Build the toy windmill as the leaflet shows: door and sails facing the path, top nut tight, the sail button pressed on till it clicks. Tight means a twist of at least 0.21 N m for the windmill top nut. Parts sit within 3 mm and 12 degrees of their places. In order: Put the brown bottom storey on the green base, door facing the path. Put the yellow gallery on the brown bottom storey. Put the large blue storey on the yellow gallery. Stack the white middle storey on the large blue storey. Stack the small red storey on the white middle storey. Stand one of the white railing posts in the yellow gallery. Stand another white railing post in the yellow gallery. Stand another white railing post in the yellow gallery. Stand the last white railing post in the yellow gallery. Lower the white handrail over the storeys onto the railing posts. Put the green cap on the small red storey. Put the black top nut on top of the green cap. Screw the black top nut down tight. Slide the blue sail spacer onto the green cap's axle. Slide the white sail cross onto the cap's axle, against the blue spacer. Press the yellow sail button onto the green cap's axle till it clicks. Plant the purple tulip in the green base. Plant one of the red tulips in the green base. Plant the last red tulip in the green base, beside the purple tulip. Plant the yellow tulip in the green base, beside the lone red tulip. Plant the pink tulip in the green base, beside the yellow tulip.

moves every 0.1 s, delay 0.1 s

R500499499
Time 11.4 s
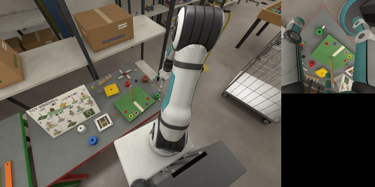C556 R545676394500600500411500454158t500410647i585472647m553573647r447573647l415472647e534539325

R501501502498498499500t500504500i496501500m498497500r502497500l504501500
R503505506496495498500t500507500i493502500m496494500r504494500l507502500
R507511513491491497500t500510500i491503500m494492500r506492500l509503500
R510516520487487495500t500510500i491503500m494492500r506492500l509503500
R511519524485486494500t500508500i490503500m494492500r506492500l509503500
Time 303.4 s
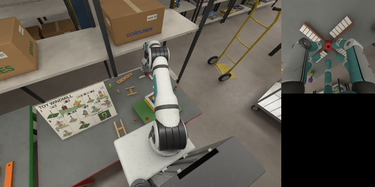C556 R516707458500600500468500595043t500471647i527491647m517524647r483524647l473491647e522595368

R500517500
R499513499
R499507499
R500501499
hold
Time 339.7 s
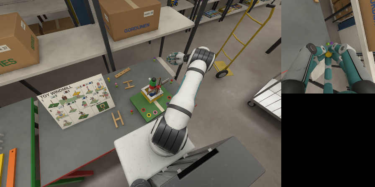C556 R564678464429549551555493583014t500485646i515495647m508513647r491512646l486495646e567591360

B440529500
B438529499
B436530499
B435530500
Rt499512494m492484490l511503494 B436530500
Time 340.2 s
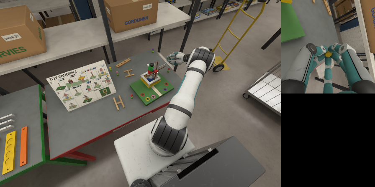C556 R564678464429549551555493583014t500485646i515495647m508513647r491512646l486495646e567591361

B438530500
B439529500
B442528499
B445526499
B449524500
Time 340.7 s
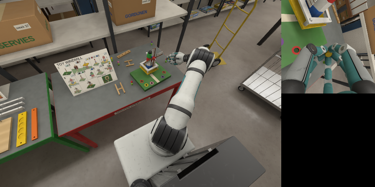C556 R564678464429549551555493583014t500485647i515495647m509513647r491512646l486495646e567592361

B454522500
B460519500
B466516500
B472514500
B478511499
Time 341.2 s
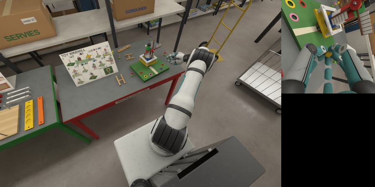C556 R564678464429549551555493583014t500485647i515495647m509513647r491512646l486495646e568592359

B485507500
Rt499512493l510503495 B492503500
hold
hold
hold
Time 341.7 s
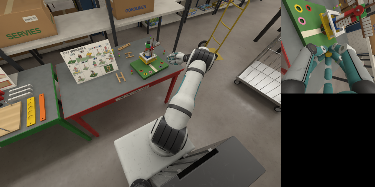C556 R564678464429549551555493583014t500485647i515495647m509513647r491512646l486495646e568592357

hold
hold
R493494499502502503500
R485490500504504506500
R475485501506507509500
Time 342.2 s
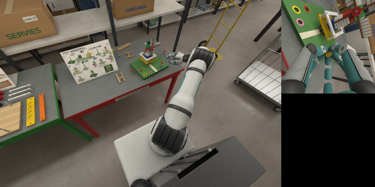C556 R562677464429545554557493582014t500485647i515495647m509513647r491512646l486495646e567591357

R468481501508509512500
R466480500509511513500
R467480499510511514500t499513492i485507490m491483488r509487491l511503494
R470481497510511514500t499514491i483507489m489481487r510486490l513503493
R474484495510511513500t499513492i485507490m491483488r509487491l511503494
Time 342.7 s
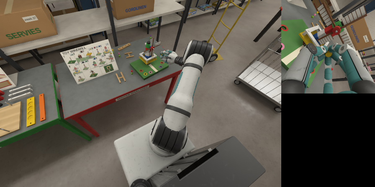C556 R546667466433520572572496569014t500485646i515495646m508513647r491512646l486495646e560581356

R481488493509510511500t499514491i483507489m490481487r511486489l513504492
R489492494507509508500t499513493i485506491m491483489r510488491l511503494
R492495502504505505500t499512493i486506492m492484490r509489492l510503495
R492497508t499512493
R494499507t499513493
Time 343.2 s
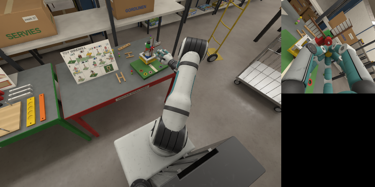C556 R538662466443501582582500557014t500485646i515495647m508513647r491512646l486495646e554578358

Rt499513493
Rt499513493
Rt499513493
R499499499t499513493
R496499504t499513493
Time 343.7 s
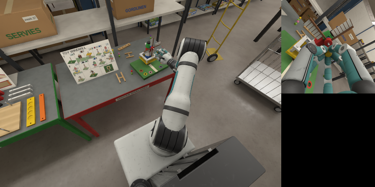C556 R537662467443501582582500557014t500485646i515495647m508513647r491512646l486495646e553579358

R493499508500501499500t499513493
R493499509t499513493
R494499508t498513492
R495499507t498513492
R495499506t498513492
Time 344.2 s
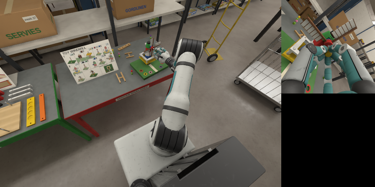C556 R534662472443502582582500557014t500485646i515495647m508513647r491512646l486495646e551580360

R497498503t498513493
Rt498513493
Rt498513493
Rt498513493
Rt498513492
R499499499500501500500t498513492
R498499499t498513492
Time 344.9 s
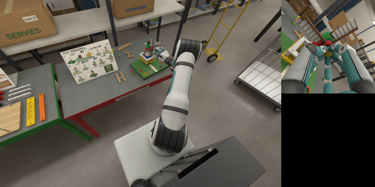C556 R533662473443502582582500557014t500485646i515495647m508513647r491512646l486495646e550581360

R497498500500501500500t498513493m492483489
R498498502t498513493r510489492
R498498502t498513493
R498499501t498513492
R498499501t498513493r509489492
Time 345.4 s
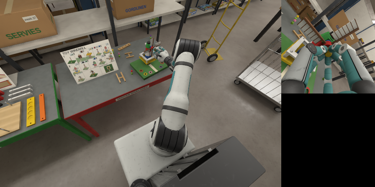C556 R533662474445502583583500555014t500485646i515495647m508513647r491512646l486495646e550581360

R498499501t498513493i485506491
R498499501t498513493
R498499501t498513493
R498499502t498513492
R499499502t498513492
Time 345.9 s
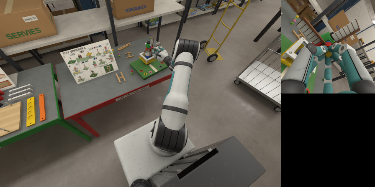C556 R532662475445502583583500555014t500485646i515494647m509512647r491512646l486495646e549582361

Rt498514492m492483489r510488491l511503494
R500499499t498516491i482507488m490480486r512486489l514504492
Rt498515491
Rt498515491
Rt498515491l513504492
Rt498515491
Rt498515491
Rt498517490i480508487m488479484r512484487l515504491
R500499498t498517490
Rt498517490
R501499498t498517490
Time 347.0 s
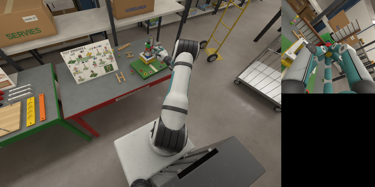C556 R531662476444502583583500556014t500485646i514495646m509512646r491512646l486495646e549582361

R501499497t498517490
R500499499t498517490
Rt498517490
Rt498517490
Rt498517490
Rt498517490
Rt498517490
Rt498514492i483507489m490481487r511486490l512504493
Rt499506497i493503496m496492495r505494496l505502497
Rt500499500i500500501m500501500r500501500l500499500
Ri501500500
Rm500500499r500500499l499500500
Rt500500499i500500499r499500500
Rt500498499i501500499m501501499r499502499l498500499
Rt500494500i505499499m504505500r496505500l494498500
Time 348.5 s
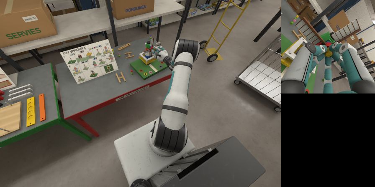C556 R531662476445502583583500555018t500483646i517494647m510514647r490514646l484495647e549582361

Rt500493500i507498499m505506500r496506500l493498500
Ri505499500m504504500r497504501
Rt500498500m502502500
hold
hold
R505498491
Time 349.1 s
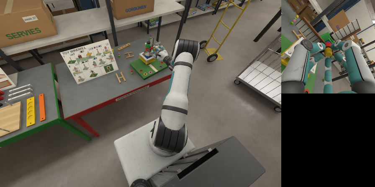C556 R531662476445502583583500555032t500476646i523492646m514520646r486519646l477493646e549582361

R510498483500499500500
R517500478498497496500
R521504478495494491500
R523510485492491484500
R523515495491489479500
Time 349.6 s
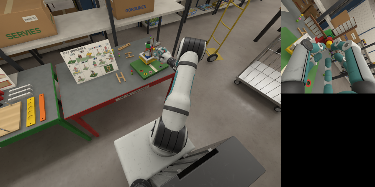C556 R538663468441508581581497559032t500476646i523492646m514520646r486519646l477493646e554578357

R522519501492487476500
R520522502493486475500
R520522502495486474500
R519523502497485474500
R517523502498483475500
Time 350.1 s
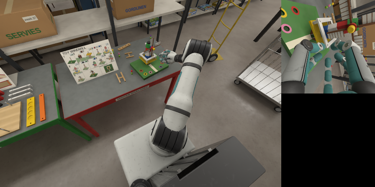C556 R550675467436546562557475578032t500476646i523492646m514520646r486519646l477493646e559580357

R516524502498483476500
R513520502498484478500
R510516502499486482500
R507510502500490487500
R505506500500494492500
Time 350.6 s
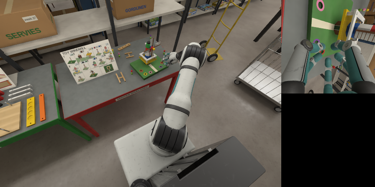C556 R558688468445572542518461590032t500476646i523492646m514520646r486519646l477493646e559591361

R502502499500497496500
R500500499
hold
hold
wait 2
B501499500
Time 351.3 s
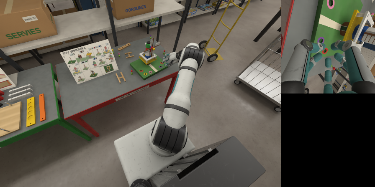C556 R560690469448576539509460591032t500476646i523492646m514520646r486519646l477493646e559593361

B505498500
B510495500
B515492500
B520489500
B524487500
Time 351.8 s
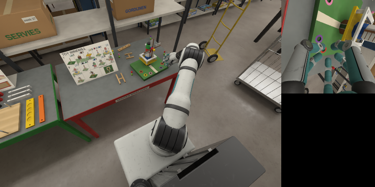C556 R560690469449576539509460591032t500476646i523492646m514520646r486519646l477493646e559593362

B529484499
B533482499
B537480500
B541478500
B545476499
